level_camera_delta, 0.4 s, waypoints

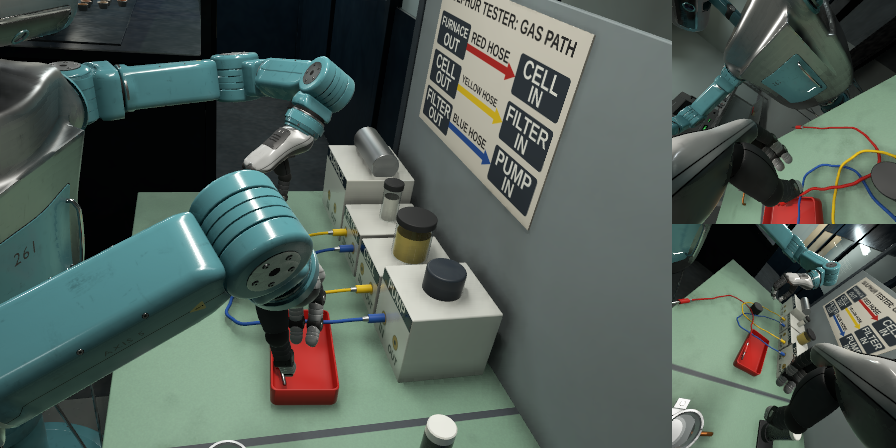R 4 405 426, 15 99 -4, 24 0 97, 30, tips 15 24 124, 21 69 125, 4 69 125. L -62 461 802, 6 99 -10, 77 1 63, 25, tips 15 -27 125, 21 -67 125, 4 -67 125. Base. Camera 656, 6 51 86, 99 -11 0

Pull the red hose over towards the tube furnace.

R500499500500500500501t500500500i500501500m500501500 L502626457504538500501t500500500i500500500m500500500 B500500500
